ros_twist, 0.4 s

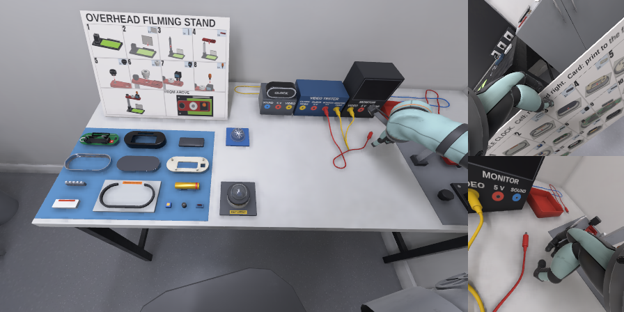R 431 -593 821, 16 5 -99, 13 -99 -3, 11, tips 14 23 90, 15 57 91, 6 37 62. L -128 631 768, 0 -1 -100, 0 -100 1, 0, tips 12 -38 104, 17 -48 105, 1 -47 105. Base. Head -14 46. Camera 153 -20 1318, 55 -17 -82, -24 -97 4

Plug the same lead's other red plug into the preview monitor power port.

right_twist: {linear: {x: 0.080, y: 0.021, z: 0.017}, angular: {x: -0.08, y: 0.02, z: 0.22}}
right_gripper: {position: 0.012}
right_thumb: {thumb_x: 0.000, thumb_y: 0.000, thumb_z: 0.000}
right_index: {index_x: 0.000, index_y: 0.000, index_z: 0.000}
right_middle: {middle_x: 0.000, middle_y: 0.000, middle_z: 0.000}
left_twist: {linear: {x: 0.001, y: 0.000, z: 0.000}, angular: {x: 0.00, y: 0.00, z: 0.00}}
left_gripper: {position: 0.000}
left_thumb: {thumb_x: 0.000, thumb_y: 0.000, thumb_z: 0.000}
left_index: {index_x: 0.000, index_y: 0.000, index_z: 0.000}
left_middle: {middle_x: 0.000, middle_y: 0.000, middle_z: 0.000}
cmd_vel: {linear: {x: 0.000, y: 0.000}, angular: {z: 0.000}}
head: {pan: 0.00, tilt: 0.00}
